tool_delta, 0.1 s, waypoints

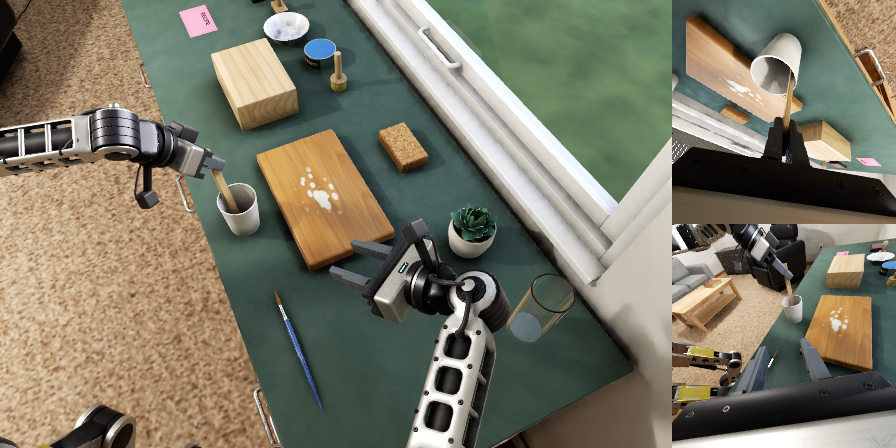R 2 637 347, -73 44 52, 58 0 81, 44. L -234 670 566, 42 81 42, -81 12 58, 6. Camera 829, -2 84 54, 100 3 0

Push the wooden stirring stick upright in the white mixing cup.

R500500501499500500500 L500500500500500500498
